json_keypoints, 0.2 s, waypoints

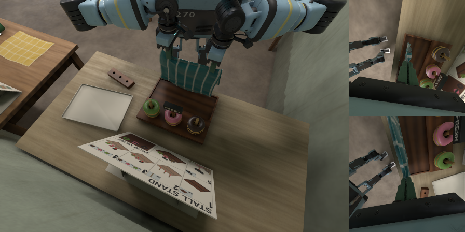R 386 -117 1024, 0 0 -100, 93 -36 0, 2. L 453 60 1026, 1 0 -100, 93 -36 1, 2. Base. Camera 893 -80 1509, -42 -1 -91, -4 100 0
{"right": {"points": [386.2, -117.3, 1143.9, 375.6, -112.8, 1024.0, 396.4, -120.8, 1023.9]}, "left": {"points": [452.3, 59.5, 1145.8, 463.6, 56.0, 1025.8, 442.9, 64.0, 1025.7]}, "base": [0.0, 0.0, 0.000]}

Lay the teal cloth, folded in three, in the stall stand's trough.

{"right": {"points": [385.2, -116.0, 1137.0, 374.4, -111.5, 1017.0, 395.9, -119.7, 1017.0]}, "left": {"points": [451.9, 60.2, 1138.1, 463.5, 56.5, 1018.2, 442.0, 64.8, 1018.1]}, "base": [0.1, 0.0, 0.000]}
